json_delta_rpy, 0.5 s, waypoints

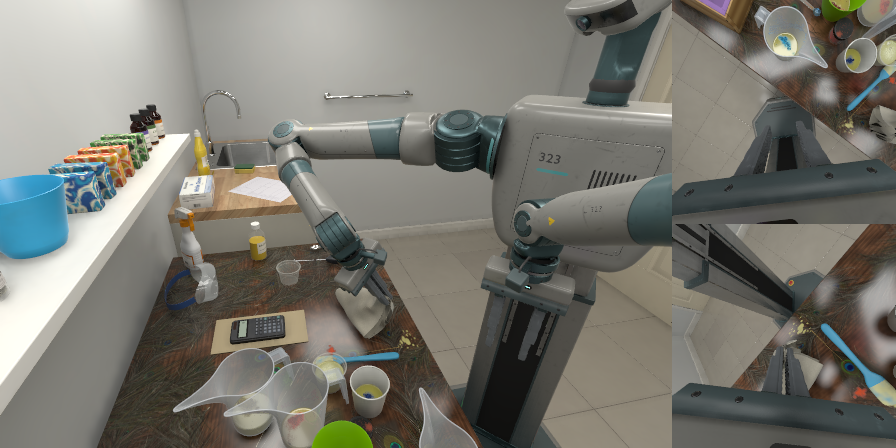R 212 -326 929, -46 28 -85, 85 -13 -50, 6. L 292 -38 1005, 0 0 -100, 0 -100 0, 46. Camera 862 -38 1508, -73 -50 -46, -56 83 0

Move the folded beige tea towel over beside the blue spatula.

{"right": {"position": {"x": 29.3, "y": 83.1, "z": -78.1}, "rotation": {"roll": -14.4, "pitch": -5.7, "yaw": 3.0}, "grip": 0.05}, "left": {"position": {"x": 0.2, "y": 0.2, "z": -0.1}}}
